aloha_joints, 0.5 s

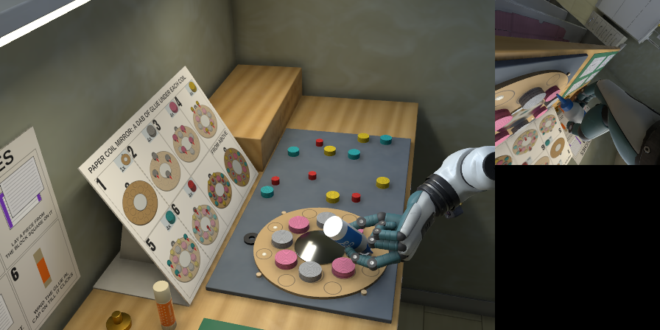R joints -29 15 123 50 -34 -146, 381 -215 90, 98 -11 -18, 3 90 -43, 28, tips 15 23 124, 23 66 125, 7 67 125, -10 42 56, -22 42 51. Torso joints 435. Base. Camera 465 486 684, 10 -84 -53, -99 -8 -7
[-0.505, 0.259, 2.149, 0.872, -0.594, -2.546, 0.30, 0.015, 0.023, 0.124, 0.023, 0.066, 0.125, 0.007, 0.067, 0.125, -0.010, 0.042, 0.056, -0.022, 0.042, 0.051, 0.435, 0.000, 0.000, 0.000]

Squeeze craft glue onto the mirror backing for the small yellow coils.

[-0.463, 0.241, 2.065, 1.011, -0.631, -2.716, 0.15, 0.017, 0.044, 0.119, 0.022, 0.056, 0.123, 0.006, 0.058, 0.122, -0.010, 0.042, 0.056, -0.021, 0.041, 0.052, 0.435, 0.000, 0.000, 0.000]
